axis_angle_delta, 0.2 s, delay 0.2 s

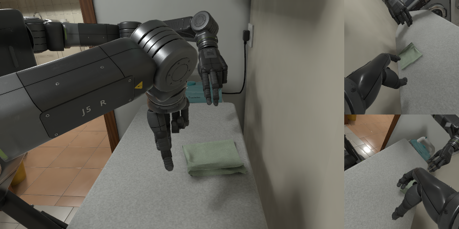R 487 -116 993, 1 -4 -100, -18 98 -4, 66, tips 7 -22 118, 24 58 125, 6 60 125, -10 41 65, -21 39 59. L 574 169 994, 1 -8 -100, -17 98 -8, 69, tips 14 -30 125, 22 -112 121, 4 -116 123, -10 -40 66, -21 -39 59. Camera 575 -519 1254, -15 90 -42, 99 13 -7

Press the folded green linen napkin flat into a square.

right position: 0.0 0.0 0.0; gripper: 6.6; thumb: 0.0 0.0 0.0; index: 0.0 0.0 0.0; middle: 0.0 0.0 0.0; ring: 0.0 0.0 0.0; little: 0.0 0.0 0.0
left position: 0.4 -0.7 -0.3; rotation: 0.98 0.18 0.04 0.5; gripper: 6.9; thumb: 0.0 0.0 0.0; index: 0.0 -0.3 -0.2; middle: 0.0 0.0 0.0; ring: 0.0 0.0 -0.1; little: 0.0 0.0 0.0
